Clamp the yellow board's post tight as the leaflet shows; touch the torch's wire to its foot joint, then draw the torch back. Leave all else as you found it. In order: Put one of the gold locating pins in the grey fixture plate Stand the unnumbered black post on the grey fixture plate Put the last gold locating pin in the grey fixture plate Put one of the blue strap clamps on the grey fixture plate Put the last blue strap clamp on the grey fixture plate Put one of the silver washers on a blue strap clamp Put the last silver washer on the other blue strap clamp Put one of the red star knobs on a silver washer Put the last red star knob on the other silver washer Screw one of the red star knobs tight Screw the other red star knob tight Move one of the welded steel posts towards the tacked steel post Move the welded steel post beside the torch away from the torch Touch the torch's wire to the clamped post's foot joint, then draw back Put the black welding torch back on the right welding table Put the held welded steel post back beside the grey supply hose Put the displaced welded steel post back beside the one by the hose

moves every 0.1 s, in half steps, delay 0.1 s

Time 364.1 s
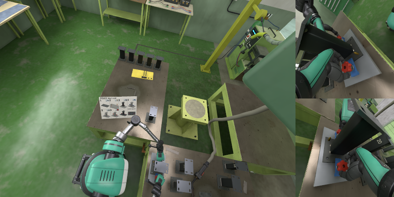C558 R570853243500600500571500570018t514523624i516567625m506545563r490543557l478541551e507784157 L577854286525597494523500597017t515476624i515431625m507455563r490457556l478458551e511800363

R502502499500580500500 L498502504500576500500
R502502499499578498500 L501502504502574499500
R500502500499568498500e519486543 L500502503503564500500
R500502500499556498500 L500502503501552502500e535498460
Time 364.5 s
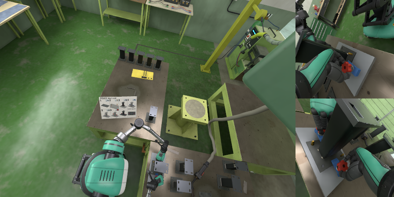C558 R570853242500600500595500530018t515523624i516567625m506545563r489543556l478542551e509780162 L577854286521596483564500577018t514477624i515432625m507455563r489457556l478458551e518800357

R501502502500534500500 L500502503501530502500
hold
L498502501
Lt502486497i502512497
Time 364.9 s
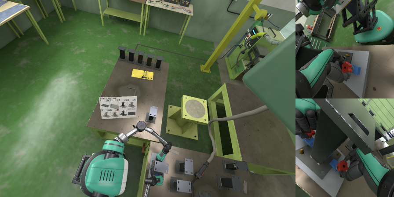C558 R570853242500600500600500504018t514523624i516567625m506545563r489543556l478542551e511778167 L577854286516596479580500560018t515478624i515433625m507455563r489457556l478458551e522800352

hold
R500502500t502507499i500495499 Lt501493499i501506499
R498504501500498500500t501500500i500499500 L501500502t500501500i500501500
R498504501500496500500t500499500i500501500 L501498502501496502500i500499500
R498504501500494500500t500498500i500502500 L500498500503492500500t500502500i500499500
R501502502500486500500t500498500i500502500 L500498500503484500500t500502500i500498500
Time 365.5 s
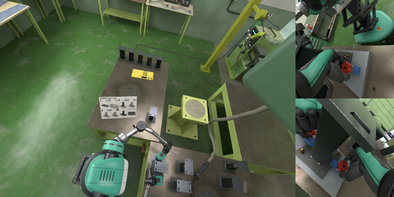C558 R570854243500600500600500507022t514521624i515570625m506545563r489543556l478542551e511778167 L577854286515597480579500561021t514479624i514431625m507455563r489457556l478458551e522800352

R501500502500472500500t500497500i500502500 L499498498503474500500t500503500i500498500
R500500503500452500500t500492500i500509500m500499504r500498503l500499501 L499498498502452503500t501509500i500490500m500501504r500502503l501502502
R498500501500430500500t500491499i500511500m500499506r500499503l501498505e484510464 L500500497505428507500t501508500i501488500m500500506r500501503l500501503
R499498498500414500500t501494500i500508500m500500506r500498506l500499504 L500500497504414509500t501505500i501489500m500500506r500502506l501502505e460490541
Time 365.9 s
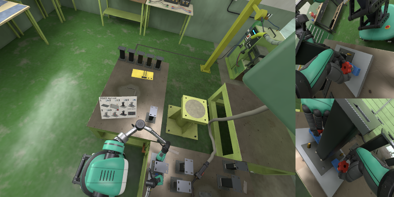C558 R570854243500600500595500530029t514515624i515575625m506544565r490542557l478541552e510779164 L577854286518597486562500578029t514485624i515424625m507456565r490458557l478459552e519800355

R502498499502412499500t501498500m500500506r500499504l500499503 L499498496503414510500t500501500i500496500m499500506r500501504
R502496499502416499500t501501500m500499505l500500502 L502494496501418509500t500499500i500501500m499501505
R498500501502418499500m500499504r500500502e507582478 L500500497501418509500r500500502l500500502
R498498501502414499500t500501500r500500502l501500502e513606491 L503498498500414510500m500500502r500500502
